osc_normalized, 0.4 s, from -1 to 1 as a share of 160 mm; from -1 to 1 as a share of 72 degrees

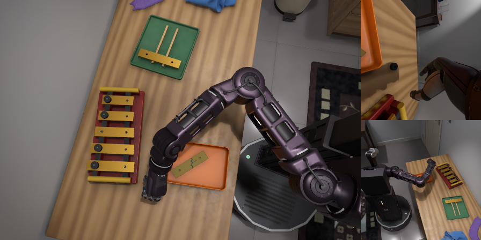R 252 -570 115, 38 -48 -79, 79 62 0, 28, tips 12 11 105, 12 67 106, 6 36 62, -8 34 56, -18 33 50. Base. Camera 194 -477 892, -23 -10 -97, -38 93 -1

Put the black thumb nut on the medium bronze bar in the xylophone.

[0.096, 0.136, -0.329, 0.012, 0.015, 0.071, 0.31, 0.000, 0.000, 0.000, 0.000, 0.000, 0.000, 0.000, 0.000, 0.000, 0.000, 0.000, 0.000, 0.000, 0.000, 0.000, 0.000, 0.000, 0.000]
